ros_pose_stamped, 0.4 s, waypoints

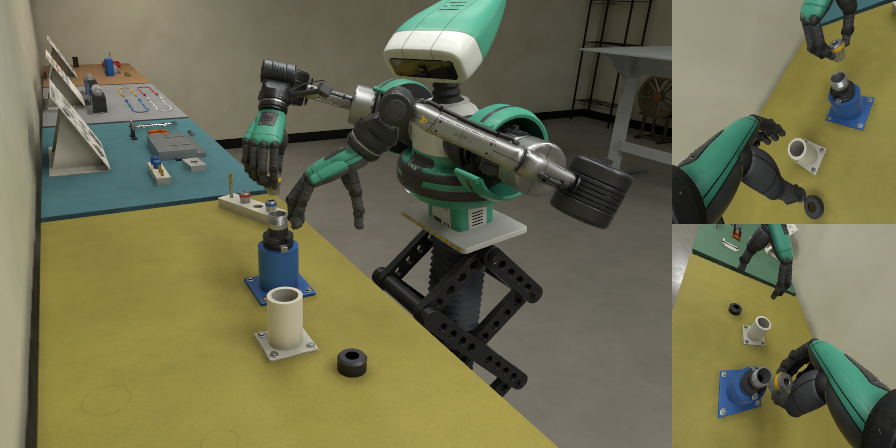R 488 45 1094, 0 1 -100, 58 82 0, 21, tips 15 27 124, 21 63 126, 4 64 126, -12 56 122, -27 58 109. L 479 288 1094, -1 0 -100, -83 56 1, 85, tips 15 3 125, 21 -96 126, 4 -97 126, -12 -97 122, -27 -96 107. Base. Camera 851 1095 1443, -40 -84 -37, -91 42 2
right_pose: {position: {x: 0.4884, y: 0.0446, z: 1.0940}, orientation: {x: -0.302, y: -0.953, z: -0.003, w: 0.002}}
right_gripper: {position: 0.0212}
right_thumb: {thumb_x: 0.0148, thumb_y: 0.0274, thumb_z: 0.1242}
right_index: {index_x: 0.0209, index_y: 0.0635, index_z: 0.1259}
right_middle: {middle_x: 0.0043, middle_y: 0.0636, middle_z: 0.1258}
right_ring: {ring_x: -0.0124, ring_y: 0.0561, ring_z: 0.1217}
right_little: {little_x: -0.0273, little_y: 0.0579, little_z: 0.1094}
left_pose: {position: {x: 0.4785, y: 0.2884, z: 1.0945}, orientation: {x: 0.468, y: -0.884, z: -0.003, w: 0.004}}
left_gripper: {position: 0.0845}
left_thumb: {thumb_x: 0.0155, thumb_y: 0.0030, thumb_z: 0.1246}
left_index: {index_x: 0.0211, index_y: -0.0964, index_z: 0.1256}
left_middle: {middle_x: 0.0039, middle_y: -0.0967, middle_z: 0.1257}
left_ring: {ring_x: -0.0123, ring_y: -0.0971, ring_z: 0.1218}
left_little: {little_x: -0.0272, little_y: -0.0957, little_z: 0.1067}
base: {forward: 0.0000, left: 0.0000, turn_left: 0.000}

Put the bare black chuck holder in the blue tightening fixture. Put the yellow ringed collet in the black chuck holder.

right_pose: {position: {x: 0.4879, y: 0.0689, z: 1.0673}, orientation: {x: -0.302, y: -0.953, z: -0.008, w: 0.000}}
right_gripper: {position: 0.0062}
right_thumb: {thumb_x: 0.0172, thumb_y: 0.0539, thumb_z: 0.1150}
right_index: {index_x: 0.0203, index_y: 0.0453, index_z: 0.1191}
right_middle: {middle_x: 0.0052, middle_y: 0.0515, middle_z: 0.1207}
right_little: {little_x: -0.0272, little_y: 0.0579, little_z: 0.1094}
left_pose: {position: {x: 0.4746, y: 0.3769, z: 1.0996}, orientation: {x: 0.383, y: -0.924, z: -0.001, w: 0.004}}
left_thumb: {thumb_x: 0.0155, thumb_y: 0.0028, thumb_z: 0.1247}
left_index: {index_x: 0.0214, index_y: -0.0971, index_z: 0.1257}
left_middle: {middle_x: 0.0039, middle_y: -0.0974, middle_z: 0.1257}
left_ring: {ring_x: -0.0126, ring_y: -0.0978, ring_z: 0.1217}
left_little: {little_x: -0.0275, little_y: -0.0975, little_z: 0.1063}
